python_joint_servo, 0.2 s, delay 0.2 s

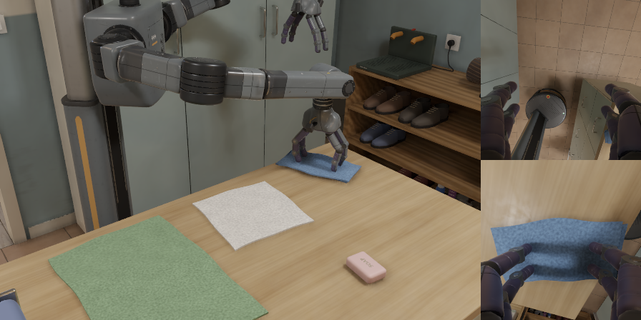R joints 92 37 -103 79 -86 78 64, 661 -123 25, 0 0 -100, -92 39 0, 99, tips 22 -60 176, 22 59 176, -22 59 176, -22 -61 176. L joints 105 71 -89 88 -85 106 -22, 586 391 259, 0 0 -100, 76 -65 0, 151, tips 22 88 176, 22 -88 176, -22 -88 176, -22 88 176. Torso joints 607. Camera 627 -1550 759, -13 88 -46, 99 14 -1
right.servo_j([1.610, 0.650, -1.804, 1.373, -1.499, 1.369, 1.117])
right.gripper.move(0.099)
right.move_thumb(0.022, -0.060, 0.176)
right.move_index(0.022, 0.059, 0.176)
right.move_middle(-0.022, 0.059, 0.176)
right.move_ring(-0.022, -0.061, 0.176)
left.servo_j([1.838, 1.232, -1.551, 1.541, -1.484, 1.845, -0.379])
left.gripper.move(0.151)
left.move_thumb(0.022, 0.088, 0.176)
left.move_index(0.022, -0.088, 0.176)
left.move_middle(-0.022, -0.088, 0.176)
left.move_ring(-0.022, 0.088, 0.176)
torso.move(0.607)

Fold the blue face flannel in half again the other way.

right.servo_j([1.608, 0.651, -1.806, 1.405, -1.505, 1.364, 1.448])
right.gripper.move(0.102)
right.move_thumb(0.023, -0.059, 0.175)
right.move_index(0.022, 0.062, 0.177)
right.move_middle(-0.022, 0.060, 0.176)
right.move_ring(-0.022, -0.060, 0.176)
left.servo_j([1.837, 1.231, -1.552, 1.540, -1.485, 1.844, -0.380])
